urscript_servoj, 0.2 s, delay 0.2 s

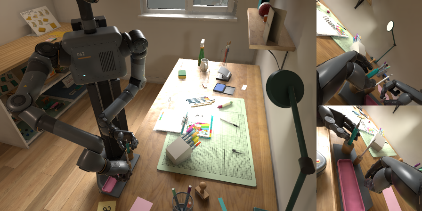R joints 62 37 -79 79 105 -45 -58, 552 -6 48, 1 0 -100, -11 99 0, 4, tips 17 36 123, 24 57 124, 6 56 124, -14 43 57. L joints -19 3 -53 97 77 79 7, 410 52 85, 100 -10 -1, -10 -100 -1, 29, tips 17 -24 124, 26 -70 124, 6 -70 125, -13 -40 67. Torso joints 689. Base. Camera 1155 15 863, -78 22 -59, 30 95 -5
servoj([1.0825, 0.6380, -1.3874, 1.3844, 1.8410, -0.7926, -1.0055]) # right
rq_move(244) # right
set_thumb([0.017, 0.036, 0.123]) # right
set_index([0.024, 0.057, 0.124]) # right
set_middle([0.006, 0.056, 0.124]) # right
set_ring([-0.014, 0.043, 0.057]) # right
servoj([-0.3306, 0.0562, -0.9242, 1.6939, 1.3390, 1.3862, 0.1182]) # left
rq_move(177) # left
set_thumb([0.017, -0.024, 0.124]) # left
set_index([0.026, -0.070, 0.124]) # left
set_middle([0.006, -0.070, 0.125]) # left
set_ring([-0.013, -0.040, 0.067]) # left
set_torso([0.689])
set_base([0.000, 0.000, 0.0000])

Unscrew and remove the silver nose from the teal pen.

servoj([1.0678, 0.6181, -1.3845, 1.3532, 1.8391, -0.7911, -1.0271]) # right
rq_move(255) # right
set_thumb([0.020, 0.059, 0.114]) # right
set_index([0.023, 0.044, 0.119]) # right
set_middle([0.006, 0.046, 0.119]) # right
set_ring([-0.013, 0.043, 0.057]) # right
rq_move(216) # left
set_thumb([0.017, -0.032, 0.124]) # left
set_index([0.025, -0.063, 0.124]) # left
set_middle([0.006, -0.061, 0.125]) # left
set_ring([-0.013, -0.041, 0.067]) # left
set_base([0.000, 0.000, 0.0001])
